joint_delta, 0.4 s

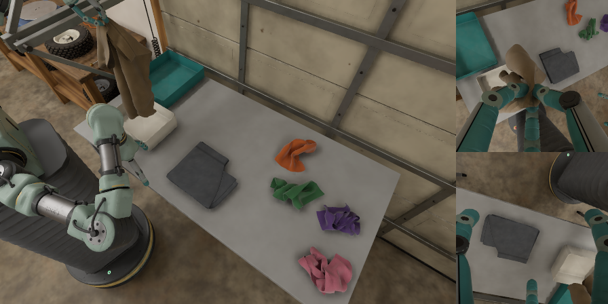R joints 95 68 -65 127 -129 147 94, 344 -334 1217, 0 0 -100, 0 100 0, 142, tips 0 -82 147, 71 41 147, -71 41 147. L joints 133 23 -91 73 -101 107 -48, 547 71 1479, 41 -26 -87, 26 -88 39, 4, tips 0 7 147, 9 -7 148, -9 -5 148. Torso joints 487. Base. Camera 295 -882 1959, 36 42 -83, 75 -66 0

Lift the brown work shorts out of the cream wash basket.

L501500500500500500499546t500466473i460525458m541523457
